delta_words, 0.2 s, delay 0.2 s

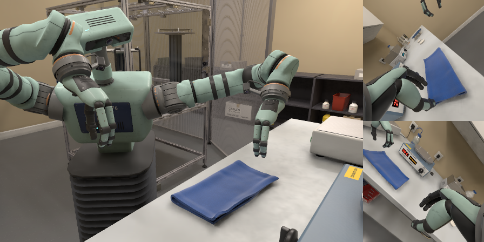R -150 163 437, 0 100 0, 70 0 -72, 33, tips 13 16 104, 18 62 105, 3 62 105. L 182 231 541, -2 100 -5, 43 5 90, 33, tips 12 -17 105, 18 -62 105, 3 -63 105. Camera 1181, 0 29 96, 100 0 0

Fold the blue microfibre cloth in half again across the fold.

R right 0 close 1t500500500m500500500 L down 16 away 6 tipnear 5 cw 16 tipleft 3 close 1t500500500i500500500m500500500
